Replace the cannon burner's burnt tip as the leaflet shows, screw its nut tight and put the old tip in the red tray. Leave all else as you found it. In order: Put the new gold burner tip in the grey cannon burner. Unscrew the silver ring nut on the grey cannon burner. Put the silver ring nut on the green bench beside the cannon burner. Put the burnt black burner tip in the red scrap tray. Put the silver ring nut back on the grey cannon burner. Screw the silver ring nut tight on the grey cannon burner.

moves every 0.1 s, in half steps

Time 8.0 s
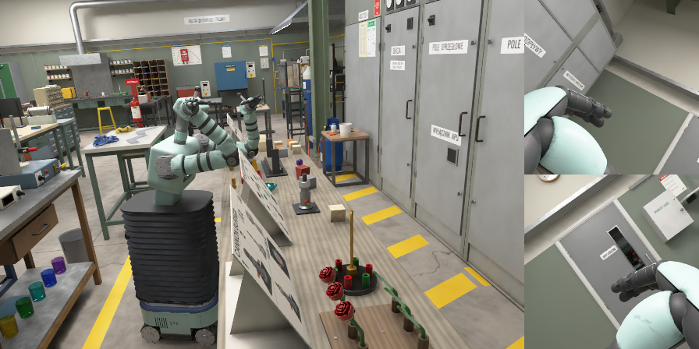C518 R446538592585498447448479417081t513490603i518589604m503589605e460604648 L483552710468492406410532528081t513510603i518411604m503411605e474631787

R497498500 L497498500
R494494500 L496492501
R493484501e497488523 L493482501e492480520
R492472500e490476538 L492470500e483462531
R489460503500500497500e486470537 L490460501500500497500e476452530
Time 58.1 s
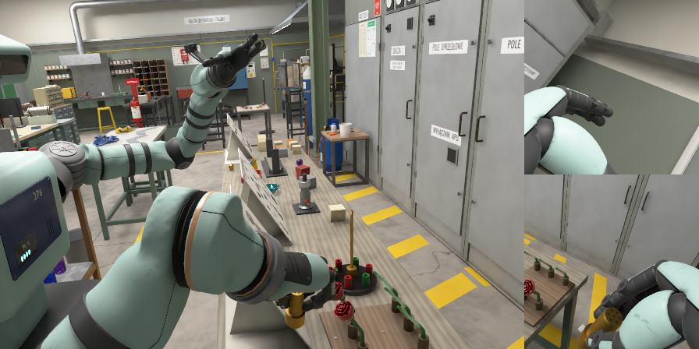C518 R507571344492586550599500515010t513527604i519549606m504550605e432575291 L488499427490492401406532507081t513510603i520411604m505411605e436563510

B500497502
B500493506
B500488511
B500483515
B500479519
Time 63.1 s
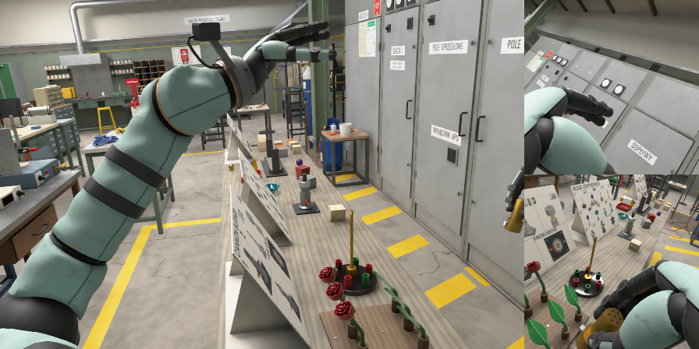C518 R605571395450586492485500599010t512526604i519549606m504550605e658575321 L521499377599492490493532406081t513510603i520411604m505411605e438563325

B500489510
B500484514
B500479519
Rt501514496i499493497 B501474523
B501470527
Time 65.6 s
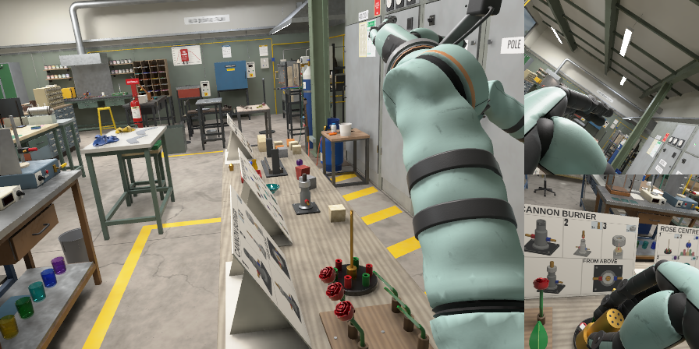C518 R594571462475586456413500549010t512526604i519548605m504550605e685575458 L557499386570492571570532436081t513510603i520411604m505411605e546563288

B504428565
B504430563
B504432562
B504433561
B504435559
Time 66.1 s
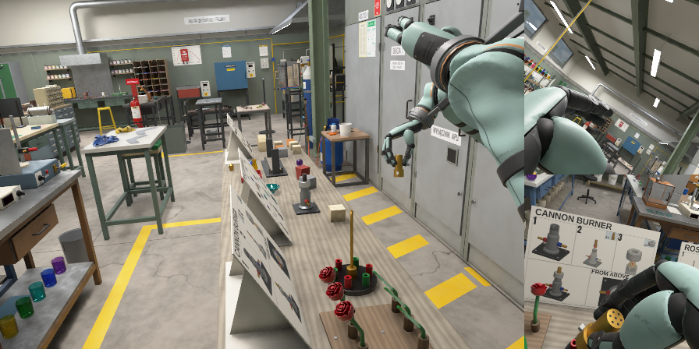C518 R581571477487586451404500527010t512526604i519548605m504550605e670575494 L564499393550492586583532455081t513510603i520411604m505411605e577563296

B503438556
B503441554
B503443551
B502446548
B502450546
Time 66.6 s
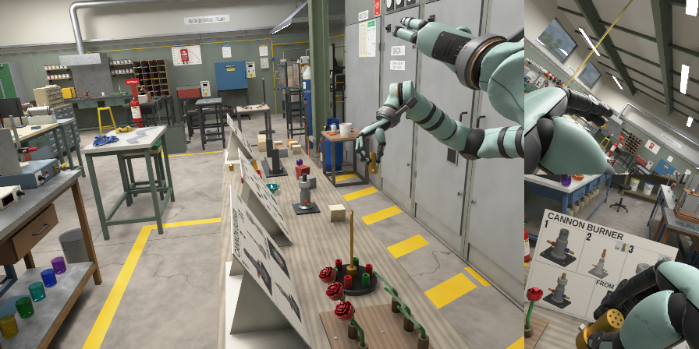C518 R567571486497586450400500506010t512526604i519548605m504550605e652575521 L568499401531492595591532473081t513510603i520411604m505411605e601563308

B502453543
B502457539
B501461535
B501465531
B501470527
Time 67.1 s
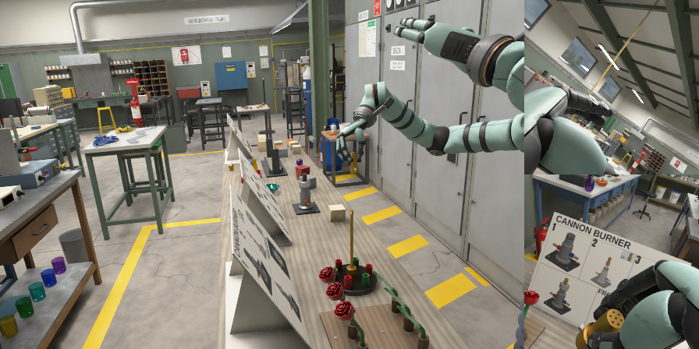C518 R557571491504586450400500492010t512526604i519548605m504550605e635575538 L570499407517492598594532486081t513510603i520411604m505411605e616563319

B501474524
B500478520
B500483515
B500488511
B500492507
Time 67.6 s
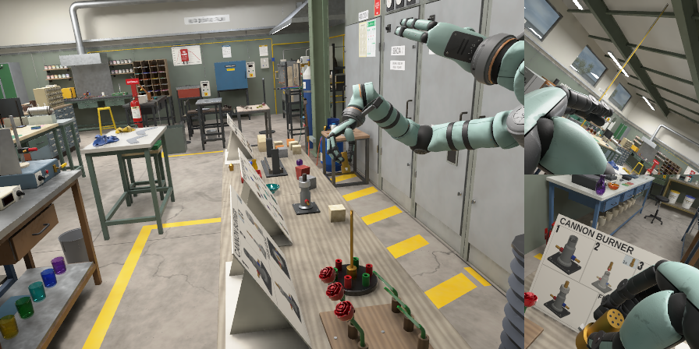C518 R552571492508586450401500485010t512526604i519548605m504550605e626575545 L570499410510492599594532493081t513510603i520411604m505411605e623563325

hold
hold
hold
hold
hold
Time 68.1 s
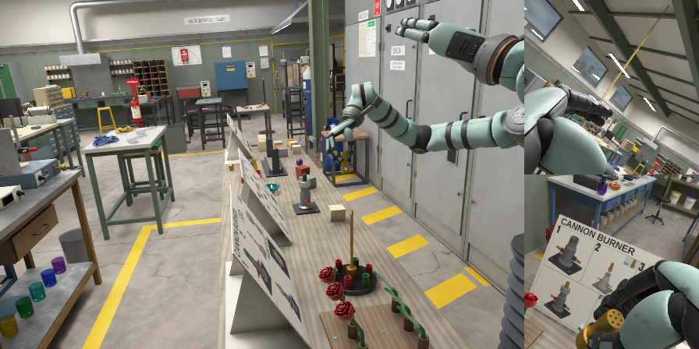C518 R551571492508586450401500484010t512526604i519548605m504550605e626575546 L571499409510492599594532493081t513510603i520411604m505411605e623563326

hold
B500499500
B500495500
B501489500
B502482500
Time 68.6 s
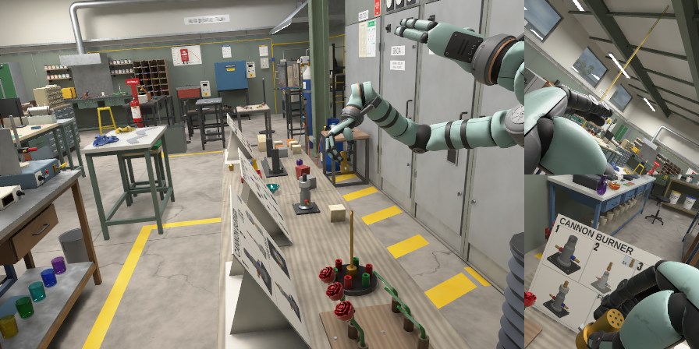C518 R551571493508587451401500484010t512526604i519548605m504550605e625575548 L570499410510491599594532493081t513510603i520411604m505411605e623563329

B502477499
B502472499
B503466499
B503460499
B503456499
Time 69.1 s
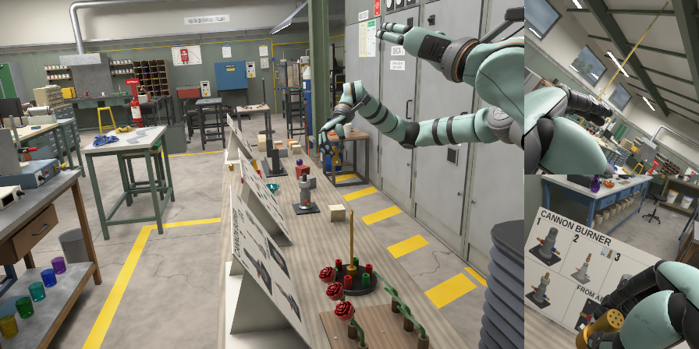C518 R548571511508587450401500485010t512526604i519548605m504550605e623575565 L567499428510492599594532493081t513510603i520411604m505411605e619563346

B504452499
B504447499
B505443499
B505440499
B505437499
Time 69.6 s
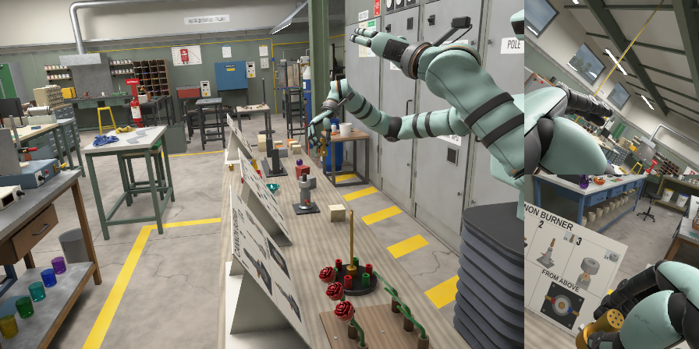C518 R543571542508586450401500485010t512526604i519548605m504550605e618575595 L562499459511492599594532493081t513510603i520411604m505411605e614563376

B505434499
B505432499
B505430498
B506429498
B506428499
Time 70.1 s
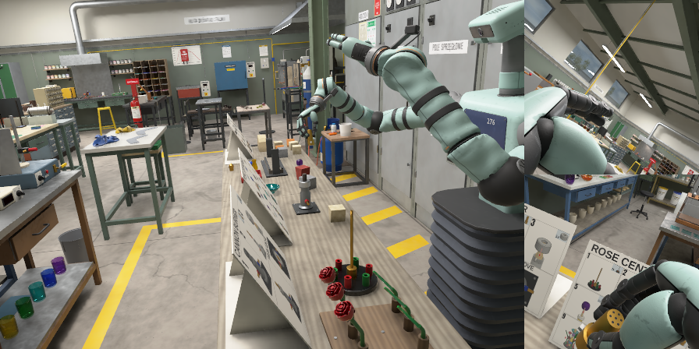C518 R538571581507586450401500486010t512526604i519548605m504550605e613575633 L556499497511492599594532492081t513510603i520411604m505411605e608563414

B506428499
B506428498
B505430498
B505431499
B506432499
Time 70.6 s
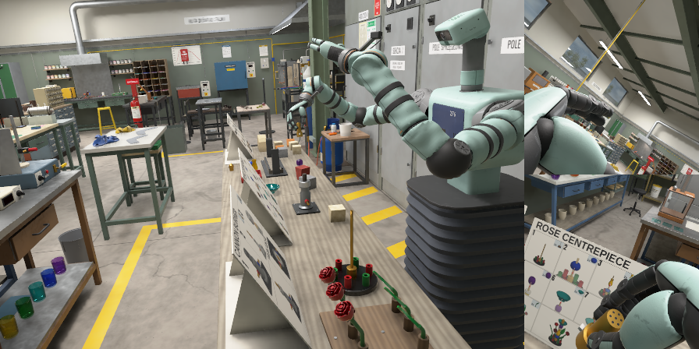C518 R532571621507586450401500486010t512526604i519548605m504550605e608575673 L550499538512492599594532492081t513510603i520411604m505411605e601563453

B505434499
B505437498
B505441498
B504444499
B504447499
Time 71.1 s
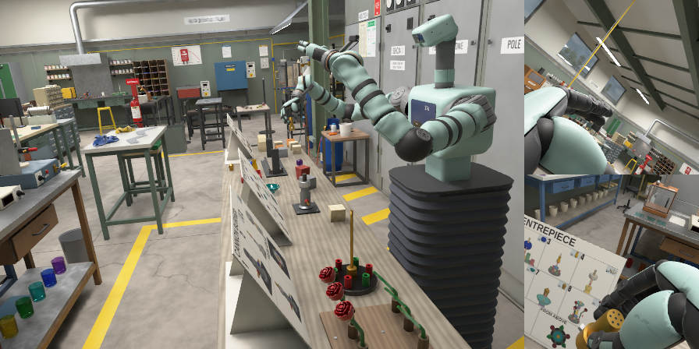C518 R527571656507586450401500487010t512526604i519548605m504550605e603575707 L544499573512492599594532491081t513510603i520411604m505411605e595563488

B504452499
B504457499
B503462500
B502467500
B502472499
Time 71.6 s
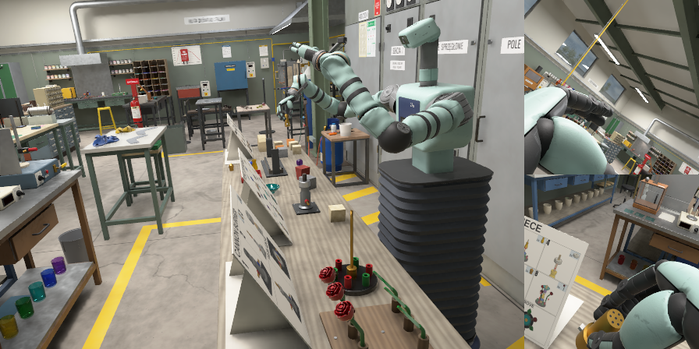C518 R524571679507586450401500487010t512526604i519548605m504550605e600575730 L541499596512492599594532491081t513510603i520411604m505411605e592563511

B502478499
B502484500
B501489500
hold
hold
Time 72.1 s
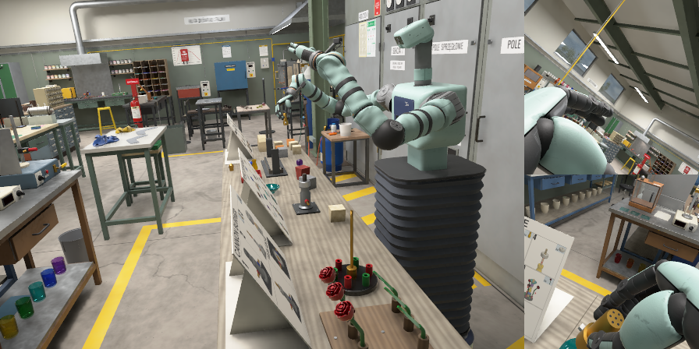C518 R523571688507586450401500487010t512526604i519548605m504550605e599575738 L540499604513492599594532491081t513510603i520411604m505411605e591563519

hold
hold
hold
hold
hold
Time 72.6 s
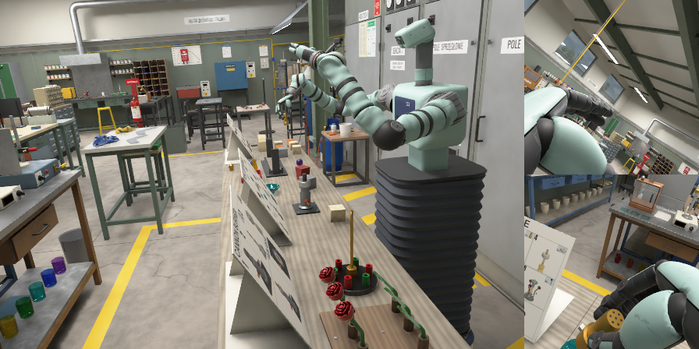C518 R523571687507586450401500487010t512526604i519548605m504550605e599575738 L540499603513492599594532491081t513510603i520411604m505411605e590563519

L504498501504504496500
L508498503510510487500e500502500
L513500507516516476500e500502500
L516500510523524463500e499508504
L513502513531530452500e499508504
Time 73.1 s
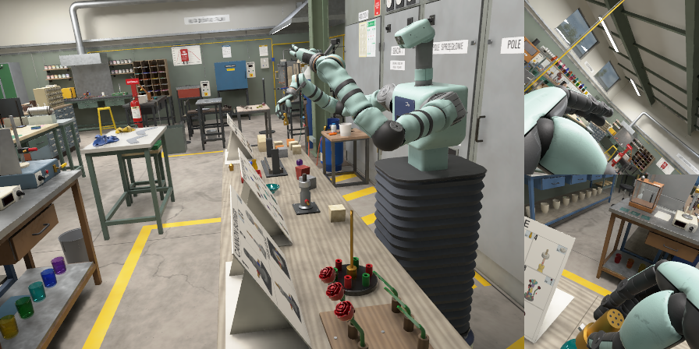C518 R523571687507586450401500487010t512526604i519548605m504550605e599575738 L542499605522477595597516482081t513510603i520411604m505411605e590564519

L508504514537536441500e499510504
L504506513542542426500e499510504
L497510511547546414500e499510504
L486518508552548402500e499514504
L473530507555550391500e500514503
